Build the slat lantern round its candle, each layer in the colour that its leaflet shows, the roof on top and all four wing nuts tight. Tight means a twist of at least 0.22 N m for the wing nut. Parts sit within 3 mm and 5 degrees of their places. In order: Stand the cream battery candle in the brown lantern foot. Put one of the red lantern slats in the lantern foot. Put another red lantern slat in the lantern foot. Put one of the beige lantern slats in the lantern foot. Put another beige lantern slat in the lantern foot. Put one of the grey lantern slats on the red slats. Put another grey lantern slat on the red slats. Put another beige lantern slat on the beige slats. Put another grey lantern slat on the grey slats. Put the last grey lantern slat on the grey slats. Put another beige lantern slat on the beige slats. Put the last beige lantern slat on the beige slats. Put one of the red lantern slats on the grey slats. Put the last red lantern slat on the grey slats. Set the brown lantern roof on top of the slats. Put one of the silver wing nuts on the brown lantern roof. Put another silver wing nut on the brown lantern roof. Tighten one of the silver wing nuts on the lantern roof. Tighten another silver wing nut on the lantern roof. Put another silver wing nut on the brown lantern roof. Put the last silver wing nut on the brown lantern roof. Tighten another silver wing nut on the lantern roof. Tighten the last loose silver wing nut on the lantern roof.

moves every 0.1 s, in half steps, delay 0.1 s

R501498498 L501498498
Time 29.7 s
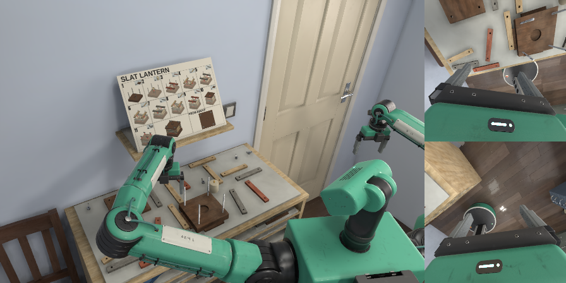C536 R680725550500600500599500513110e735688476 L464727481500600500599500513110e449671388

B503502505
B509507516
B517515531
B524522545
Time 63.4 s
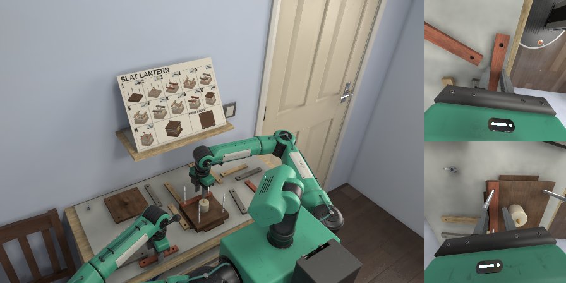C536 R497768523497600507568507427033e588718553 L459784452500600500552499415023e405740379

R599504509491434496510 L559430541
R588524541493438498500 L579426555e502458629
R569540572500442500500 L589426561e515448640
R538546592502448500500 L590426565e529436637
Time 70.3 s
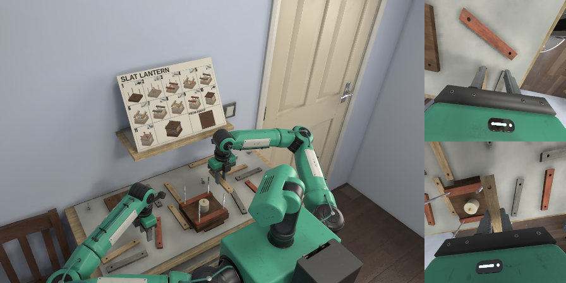C536 R517748522500600501585499553023e604713554 L442772467501600500561499421043e404731386

R482494477498498500500 L404520461499494502500
R494512493 L425518469500494502497
R502512500 L457518484
L486518493
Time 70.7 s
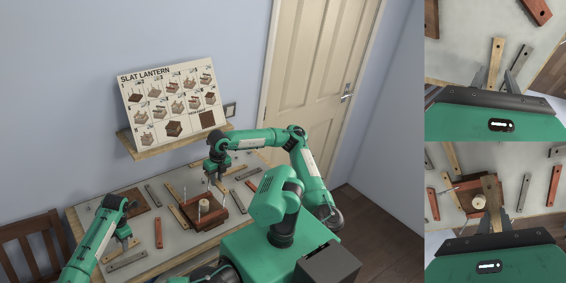C536 R513747518500600500584499554023e597711553 L423776459501600500565499424044e406735369

L498510499
L502502500
R502500500
hold
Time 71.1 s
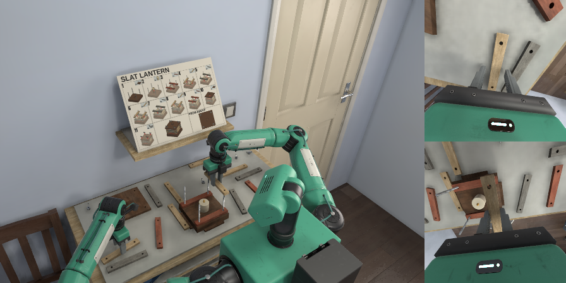C536 R513747518500600500584500554023e597712553 L421779459500600500565500424044e406736367

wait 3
R504498499
R506498501 L504496501
hold
hold
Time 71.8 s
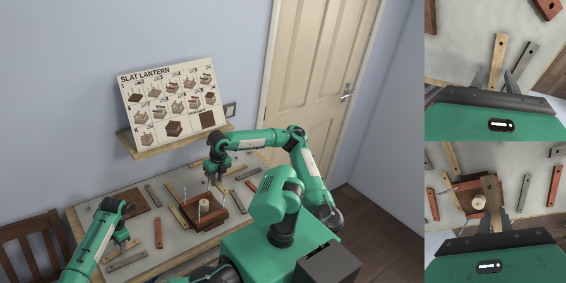C536 R513748518500600500584500554023e597712553 L421779459500600500565500424044e406736368

hold
R502502500e502498500
R502508500 Le500494502
R504510499
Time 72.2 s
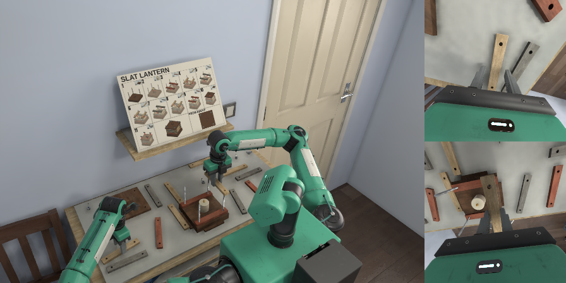C536 R513748518500600500584500554023e598711553 L421779459500600500565500424044e406736368

R504510501
R504508501
R504506499
hold
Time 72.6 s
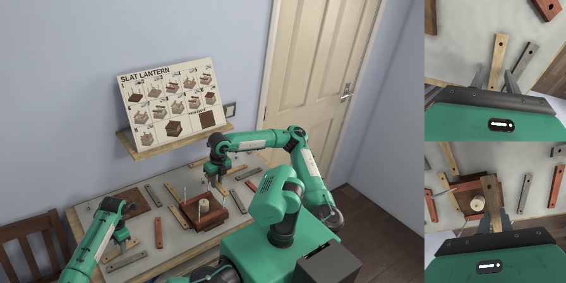C536 R513751519500600500584500554023e598712553 L421779459500600500565500424044e406735368

hold
hold
R502514500 L504508499
R502532500 L506518499
R501556498 L503522497
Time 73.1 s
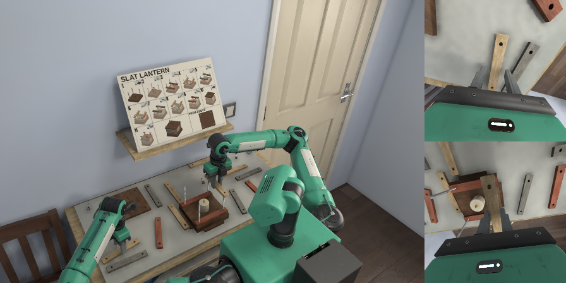C536 R514752518500600500584500554023e598713553 L421780459500600500565500424044e406735368

R501572496 L503520497500500500460
R503574495 L504512499500500500460
R506566499 L502502500500500500468
R506548499
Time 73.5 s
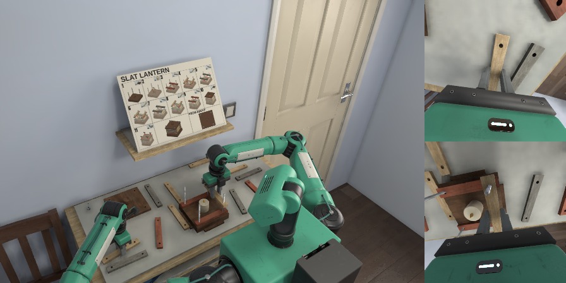C536 R513767518500600500584500554023e598721555 L422784458500600500565500424023e407736367

R504528499e502510501
R504510499
R504502499500500500515
R504498499500500500510
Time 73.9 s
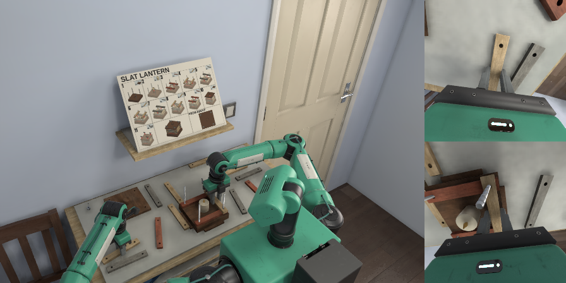C536 R514774518500600500584500554023e599724555 L422784459500600500565500424023e407736367

hold
R502498500
hold
hold
R502484501 L507484502500498500500
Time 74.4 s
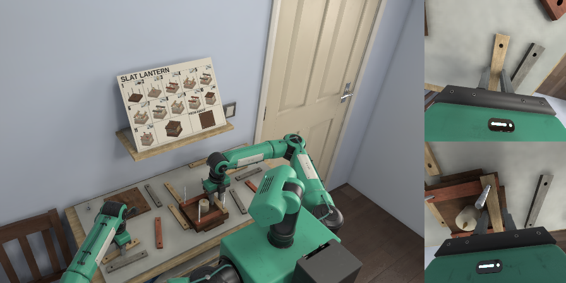C536 R514774518500600500584500554033e599724555 L422784458500600500565500424023e407736367

R507470504500502500504 L512468507500494500500
R525468510500506500500 L534456521500482500500
R547478517500510500506 L558450536500466500500
R575496529500516500500 L580446551500454502500e489476583
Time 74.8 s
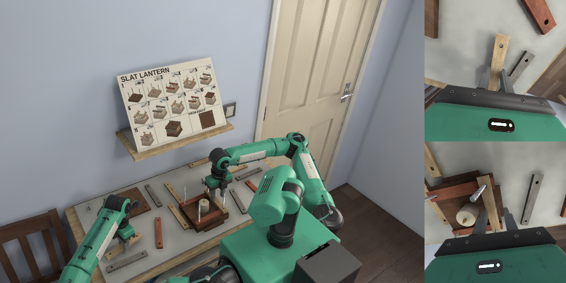C536 R517769520500600500586500551043e601722555 L426777462501600500573500432023e406735371

R595514537500522500500 L592444560500446500500e491470599
R597530535500524500500 L600442565500442500500e498462612
R583540530500520500500 L601444562500440500500
R552540519500512500500 L601444562500440498500
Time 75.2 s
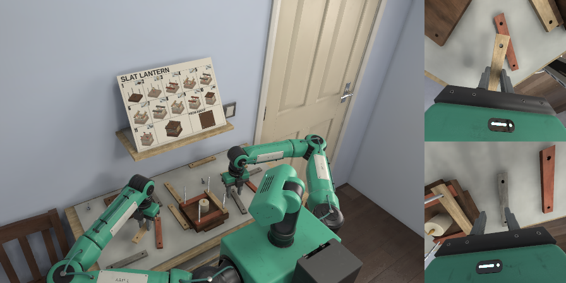C536 R536774527500600500593500537043e622725555 L447765475499600500594501467023e404728391

R524532505500506500504 L600446565501440498500
R506518501 L598448565502438500500e533448613
R501504498500500500497 L597448563500438500500e540444606
R501498498 L597450561500442500500e549448603
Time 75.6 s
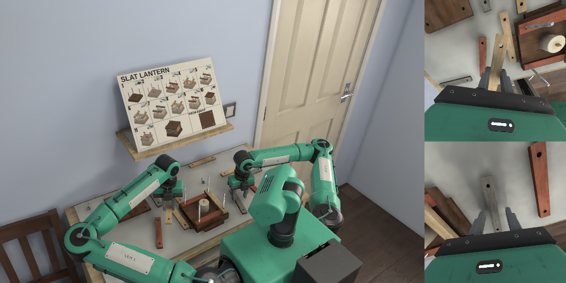C536 R541779529500600500595500533047e630729554 L468754490500600500599500513023e409718417

L592456558502446500500e550456591
R500498498500500500507 L573466546502456500500e543466568
L548480530501468498500e533476545
L524500515501482498500
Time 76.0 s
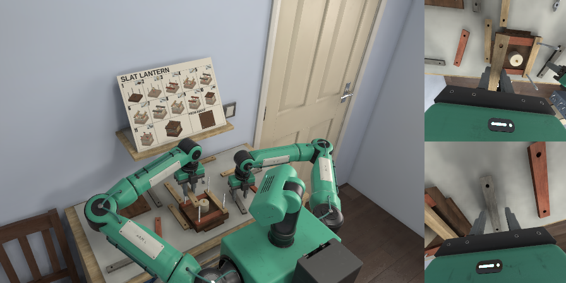C536 R541779529500600500594500533044e630729554 L487745501500600499588500548023e420708437

L507514504
L500512498
hold
hold
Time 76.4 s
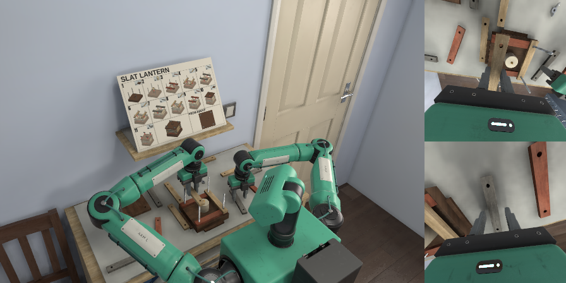C536 R541779529500600500594500533044e630729554 L488747503501600500585499553023e422707439

L501498498
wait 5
R499498496 L497500497
R497498497
hold
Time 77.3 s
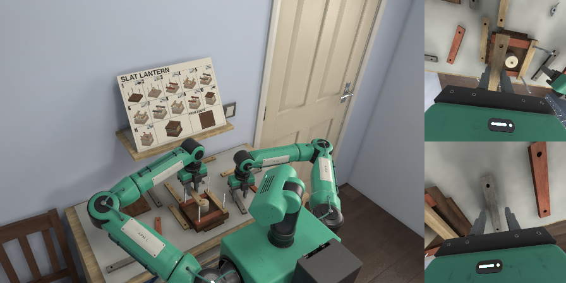C536 R541779529500600500594500533044e630729555 L488747503501600500585499553023e422707439

hold
hold
L499502496500498502500
L497506495500496502500
L499508494
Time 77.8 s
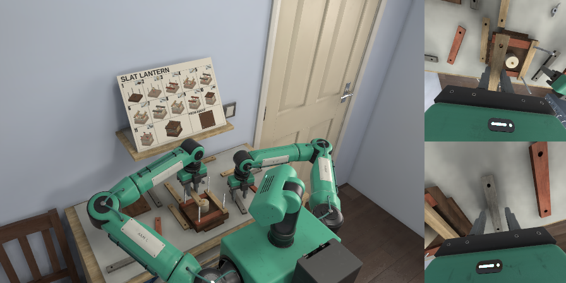C536 R541779529500600500594500533044e630729555 L488748503500600500585500553023e422707439

L499510496
L500510498
L500508498
hold
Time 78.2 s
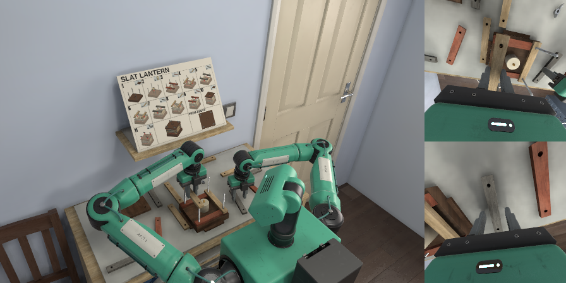C536 R541779529500600500594500533044e630729555 L488750502500600500584500554023e421708439

hold
hold
R500508498 L500512498
R497518497 L499532496
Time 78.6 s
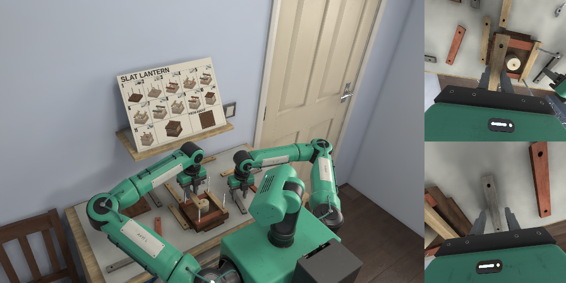C536 R541780529500600500594500533044e630729555 L488751502500600500584500554023e421709439

R497522497 L499554496
R497520497500500500460 L499570496
R500512498500500500460 L500574498
R500502498502500500468 L500568498e498530507
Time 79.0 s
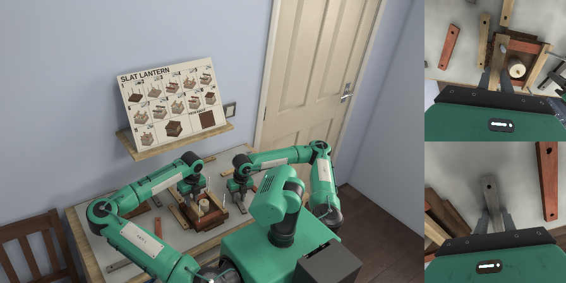C536 R540784529500600500594500533024e629732555 L488764502500600500584500554023e420715439

L501548498
L501526498
L500512498
L500502498500500500514
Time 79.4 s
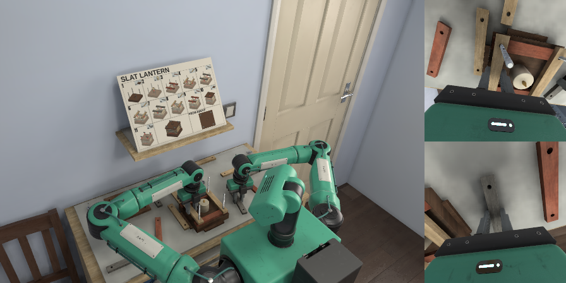C536 R540784529500600500594500533023e629732555 L488774502500600500584500554023e419720440

L500498498500500502510
hold
hold
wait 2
Le499516502
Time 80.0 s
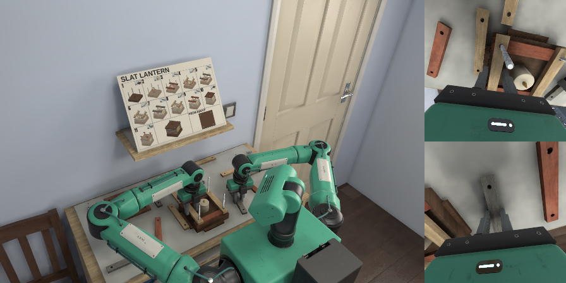C536 R540784529500600500594500533023e629732555 L488774502499600500584501554033e419720440

Le498540507
R501500498500500500500 Le496562509
Le498568511
L501500498e503566512
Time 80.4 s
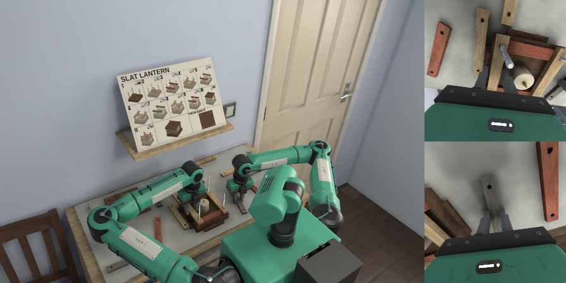C536 R540784529500600500595500533023e629732555 L488774502499600500584501554033e418727441

Re498496500 Le505564513
Le504544507
hold
hold
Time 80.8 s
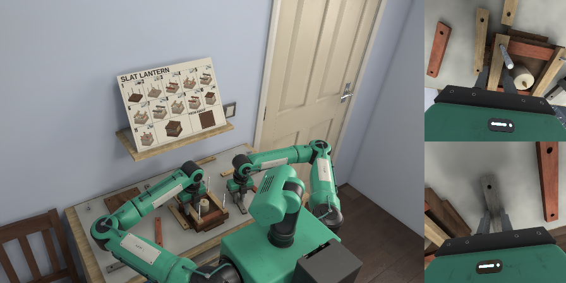C536 R540784529500600500594500533023e629731555 L488774502500600500584500554033e419740443

hold
R500484498 L500484498e498476499
R499466496500504500500 L495472497e496452493
R497438486500514500500 L479472491501500498500e485442471
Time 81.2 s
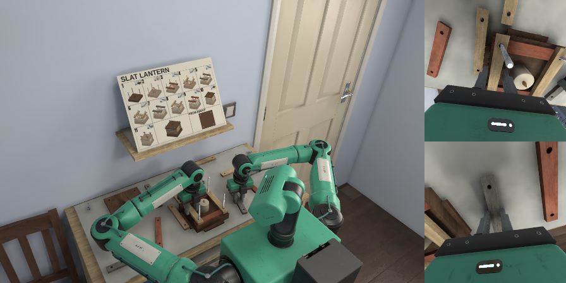C536 R540783529500600500594500533023e629730555 L488773502499600500584501554033e419738443

R490416476500528500500 L456482486503502497503e474464451
R483400463500542500500 L429498486505502495500e469498438
R474392453500554500500 L412516494505502495506
R466400444500564498500 L412534517503502497500
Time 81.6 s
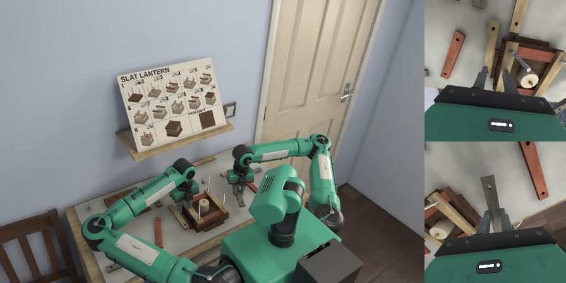C536 R538766524500600500599500513023e625721554 L478769501501600502585498553036e414730433

R459412442500570498500e433426487 L422540545502502501500
R447430441500574500500e426428483 L435534565499502502500
R435448435500578502500e416432477 L446522575497502503500
R423470436500576502500e409442472 L452514581497502505500
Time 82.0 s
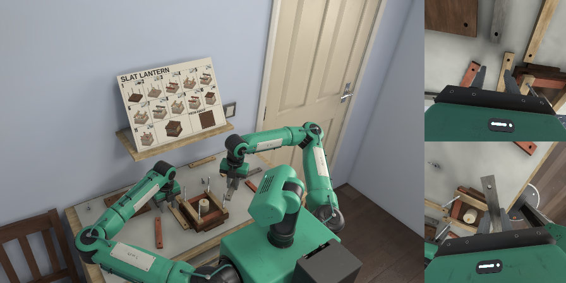C536 R528747512501600500592499461023e611705552 L461777509503600503585496552042e412735429

R420486441500570502500e409454470 L454506583497500505505
R436502456500554500500e428472476 L455500577499500502500
R456510469499538502500e451486483 L455496570500502502497
R478516485499520502500 L464496554
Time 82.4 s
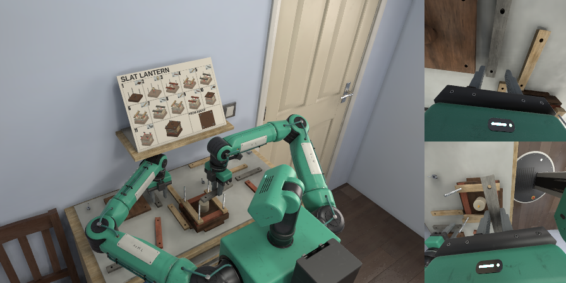C536 R512743499501600500561499421023e592694545 L449779527501600500586499551047e417735440

R495520495 L475498535500500502500
R501514498 L489498515
L499498504
R501498498
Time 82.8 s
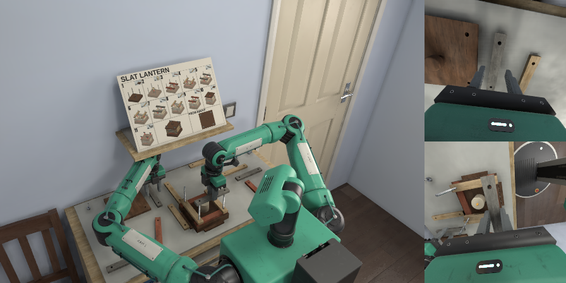C536 R509747498500600499554499416023e588694545 L443779535501600499586500551047e421735445

hold
hold
hold
hold
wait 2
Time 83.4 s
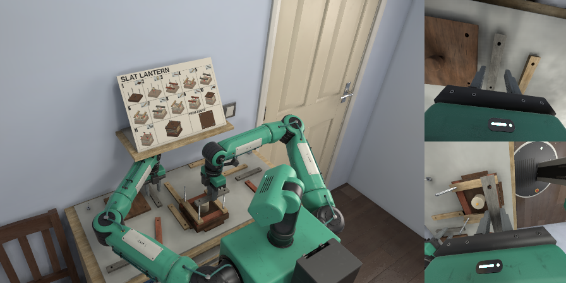C536 R509747497500600500554499416023e588694545 L443779535500600500586500551044e421735445

R504498499 L504496499
hold
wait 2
R502504500500502500500
R502510501
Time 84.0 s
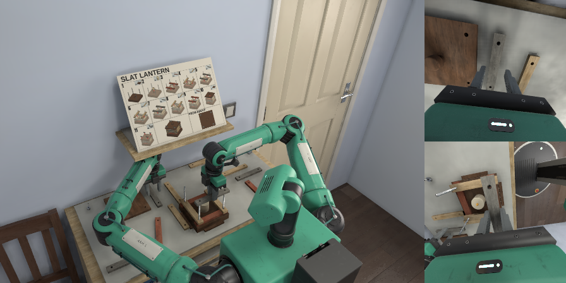C536 R509747497500600500554499416023e589694545 L443779535500600500586500551044e421735446

R502510501
R502508500
R502508500
R502510500
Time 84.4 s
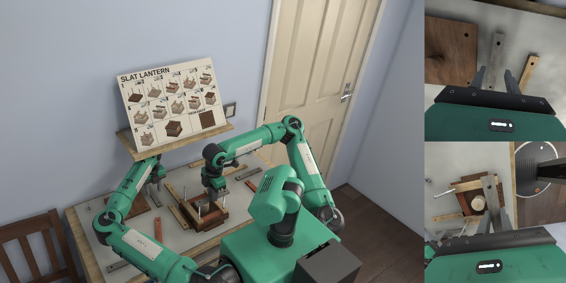C536 R509749498500600499553499415023e589695545 L443779535500600500586500551044e421735446

R502506500502500500500
hold
hold
R502512500 L500508498
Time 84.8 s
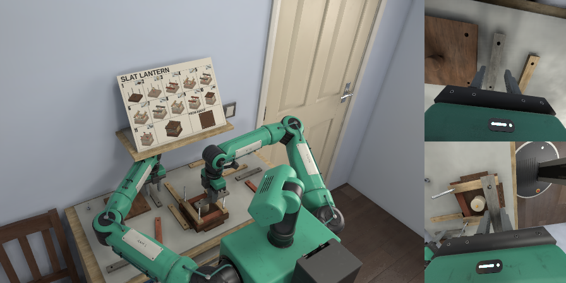C536 R509751498500600500553500415023e588696546 L443779535500600500586500551044e421735446

R502528500 L500520498
R502548500 L500524498
R502562500 L500522498500500500460
R502564500 L500512498500500500460
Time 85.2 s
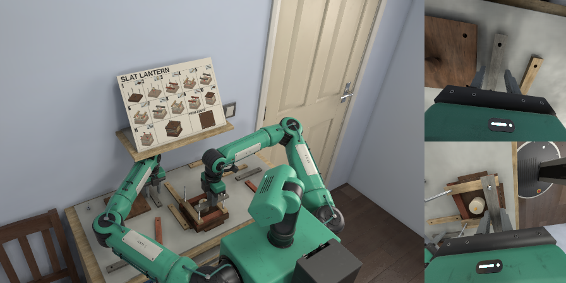C536 R509757498500600500553500415023e587699547 L443783535500600500586500551044e420737445

R502556500 L502502500500500500462
R502540500e495518505
R502526500e497510503
R501512498
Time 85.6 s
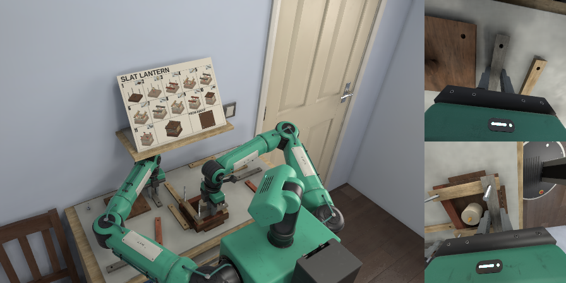C536 R509770498500600500553500415023e586705549 L442785535500600500586500551023e420738445

R502502500500500500514
R502500500500500500510
hold
hold
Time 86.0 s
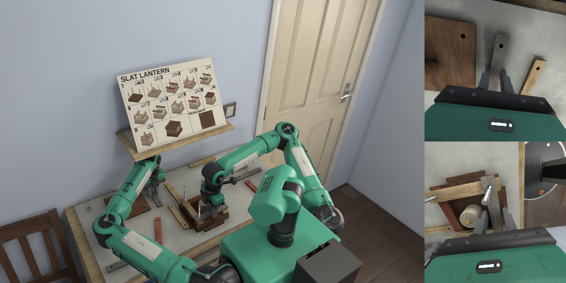C536 R509771498500600500553500415033e586705549 L443785535500600500586500551023e420738445

hold
hold
R502482500
R503466503500502500500 L501496498
R506464527500504500500 L503488495
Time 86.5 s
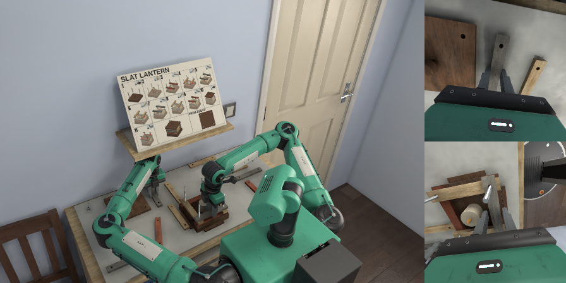C536 R509769498500600500553500415033e586705549 L442785535500600500586500551023e420737445

R513474554500506498500 L508480490500502500500
R524490583500508498500 L522482472502508501500e490490484
R534506599500506500504 L537488450502516501500e480494466
R543520601 L551490428504526501500e473502455
